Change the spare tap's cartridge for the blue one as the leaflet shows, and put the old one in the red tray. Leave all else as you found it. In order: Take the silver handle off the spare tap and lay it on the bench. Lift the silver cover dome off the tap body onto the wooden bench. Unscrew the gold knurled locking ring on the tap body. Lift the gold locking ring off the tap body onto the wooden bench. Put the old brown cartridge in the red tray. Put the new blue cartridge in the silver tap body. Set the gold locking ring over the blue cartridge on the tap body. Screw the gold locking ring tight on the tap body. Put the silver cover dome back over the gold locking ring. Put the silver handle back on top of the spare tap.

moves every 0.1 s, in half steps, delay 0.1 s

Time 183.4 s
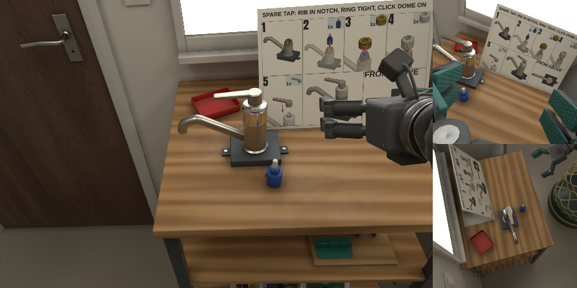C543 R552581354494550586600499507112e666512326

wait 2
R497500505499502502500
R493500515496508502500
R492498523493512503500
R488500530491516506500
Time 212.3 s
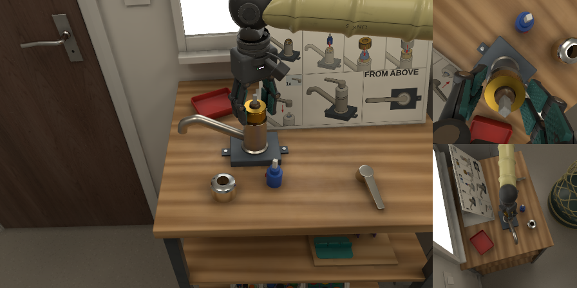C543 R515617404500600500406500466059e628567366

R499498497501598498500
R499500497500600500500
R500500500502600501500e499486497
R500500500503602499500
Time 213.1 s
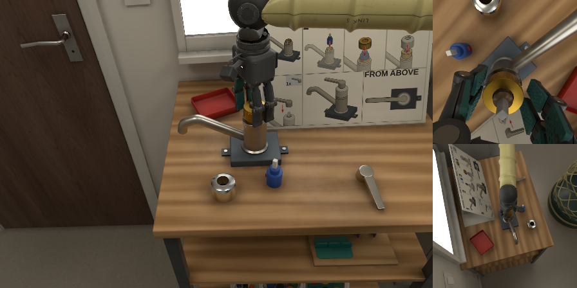C543 R515617404500600500463500593059e628559364

R498500499502600501500
R500500500500600500500
R500498500500600500500
R498498499503602499500
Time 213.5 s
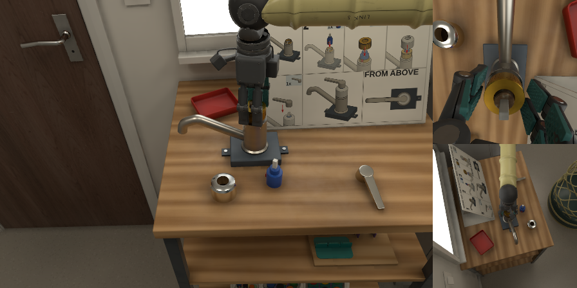C543 R515617404500600500538500592059e627555363

R498498499503602499500
R501500498500600500500
R501498498500600500500
R500498500501600498500e492478490
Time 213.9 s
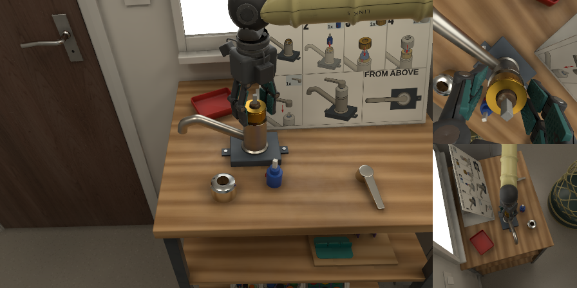C543 R515617404500600500592500538059e626549360

R498498499501600498500
R498502499503602499500
R500500500503604499500
R501498498500606500500
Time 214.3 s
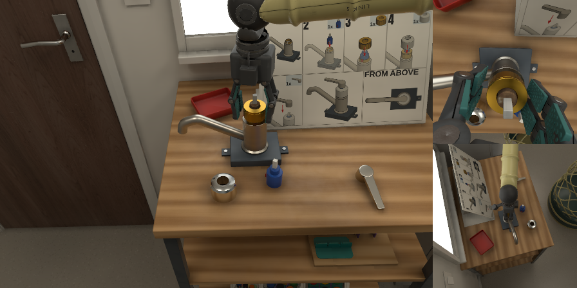C543 R514617404500600500593500462059e624543358

R498498499500606500500
R498498499501592498500
R500498500503574499460
R501500498502548501460e497488493
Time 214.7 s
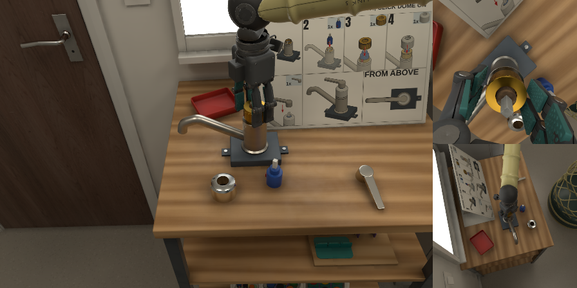C543 R514617404500600500539500408059e621536354

R500500500500520500460
R500500500500504500490
R500500500500498500490
R500500500500498500490
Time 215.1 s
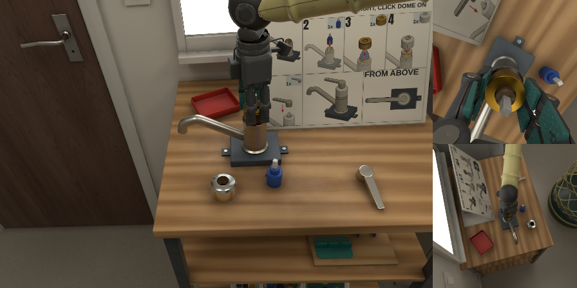C543 R514617404500600500518500402047e620534353

hold
hold
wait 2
R500500500500464500500
R500500500498426499500
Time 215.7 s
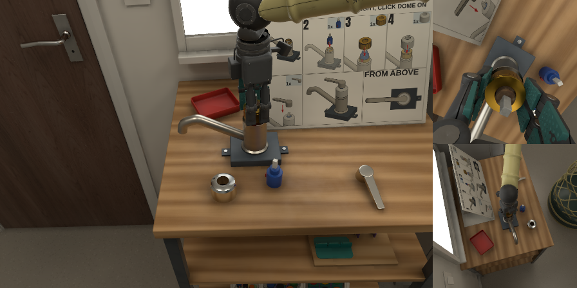C543 R514617404500600500522500402047e620534353

R500500500498408499500
R500500500497400501500
R499500502497394501500
R499500502497394501500
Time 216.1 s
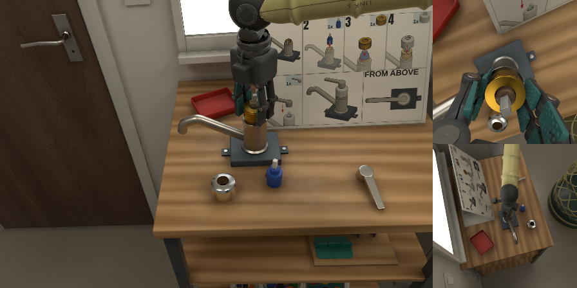C543 R515617404500600500581500442047e623540356

R498500503498396499500
R498500503498396499500
R496500502498398499500
R496500502500400500500
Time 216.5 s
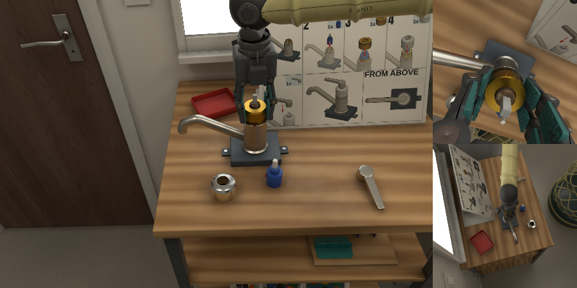C543 R515617404500600500598500518046e626546359

R496500502499398502500
R496500502499398502500e506532513
R496500502499398502500
R494500501499398502500
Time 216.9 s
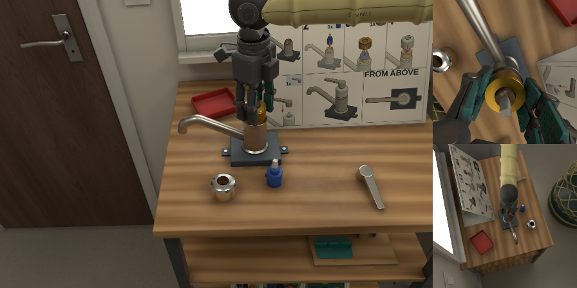C543 R515617404501600500557499582046e627552362

R494500501498400503500
R494500501498400503500
R494500501496398502500
R494500501497398501500
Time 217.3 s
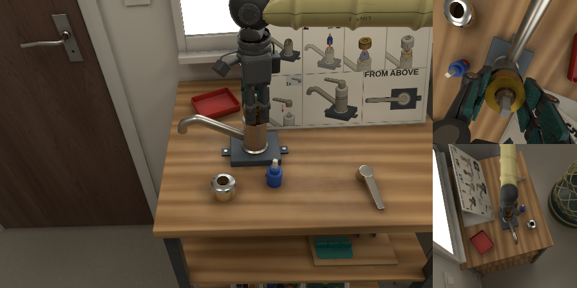C543 R515617404501600501484499599046e628557363

R496500500497398501500
R496500500496398500500e499528509
R496500500496398500500
R496500500496398500500
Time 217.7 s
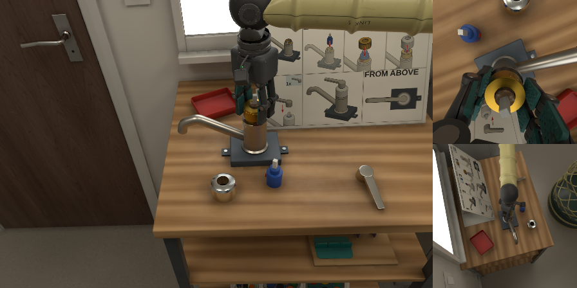C543 R515617404500600501419500558046e628562365

R496498500496398500500
R497498501496400500500
R497498501498404499500
R497498501498418499500
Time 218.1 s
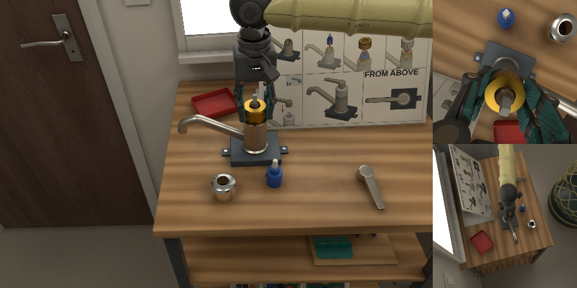C543 R515617404500600500401500485046e629566366

R497498501498440499514
R497498501500470500513
hold
hold
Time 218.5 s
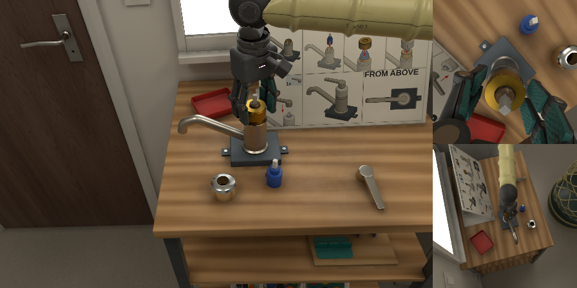C543 R515616405500600500413500450060e628567366

R501500498500510500500
R501500498500542500500e500500500
R500500500501574498500
R498500499501592498500
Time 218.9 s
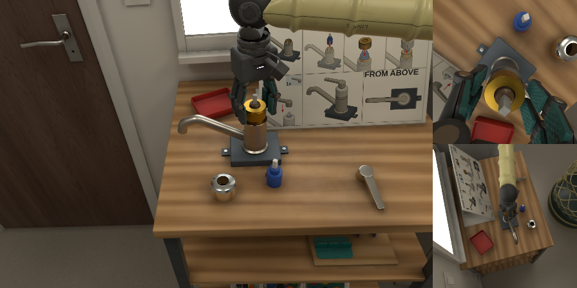C543 R515617404500600500404500471059e629567366

R498498499500598500500
R499498497502600501500
R500500500503600499500
R498500499500602500500e498486496
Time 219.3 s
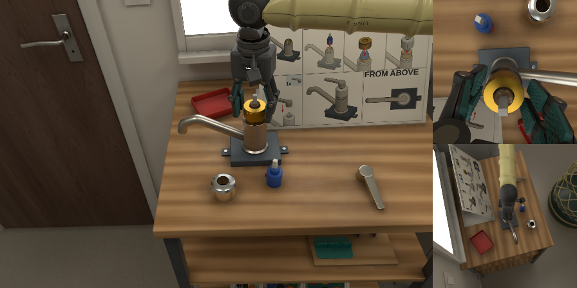C543 R515617404500600500410500545059e628563365

R498500499500602500500
R500500500500600500500
R499498497503600499500
R499498497503600499500e499484494
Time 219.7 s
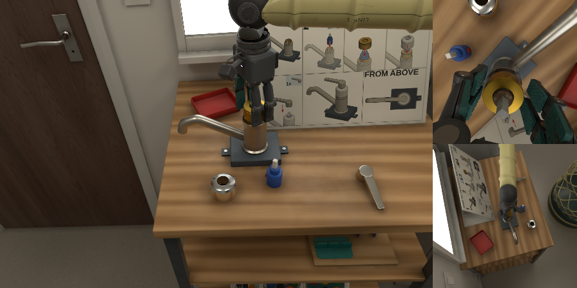C543 R515617404500600500468500595059e628560364

R498500499500600500500
R500500500500602500500
R500498500503602499500
R499498497503600499500
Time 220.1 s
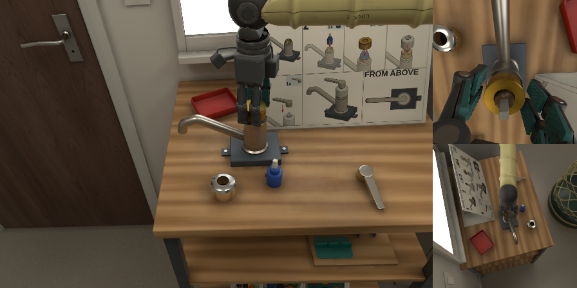C543 R515617404500600500544500590059e627555363

R499498497500600500500
R500500500500600500500
R500498500503600499500e495478492
R498498499503600499500
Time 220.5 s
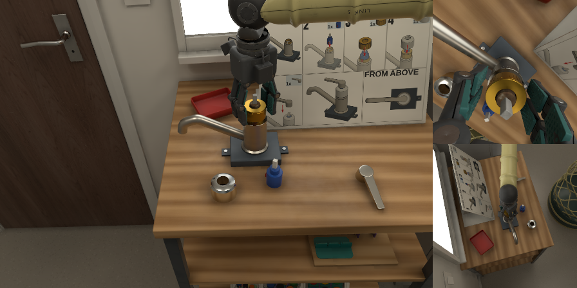C543 R515617404500600500594500533059e626549360

R498500499500600500500
R500500500500602500500
R501500498503604499500
R501498498503606499500
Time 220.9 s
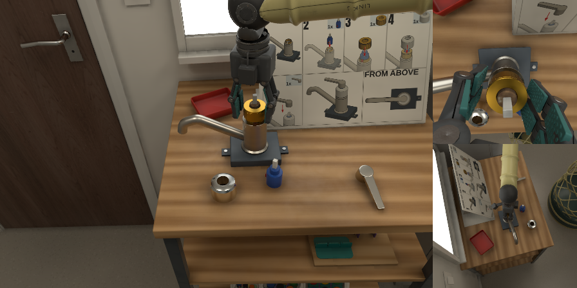C543 R515617404500600500590500456059e624544358

R498498499500606500500
R500498500500596500500
R500500500501578498500
R500498500501554498460
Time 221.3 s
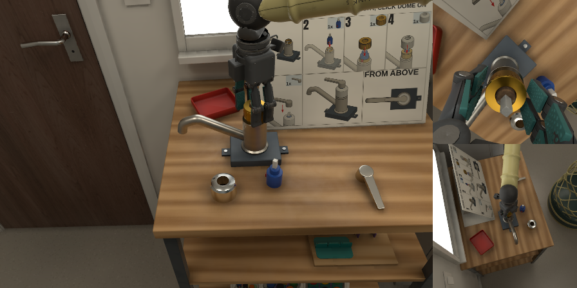C543 R515617404500600500535500406059e621536354

R498500499500524500460
R500500500500506500460
R501500498500500500490
R501500498500482500490
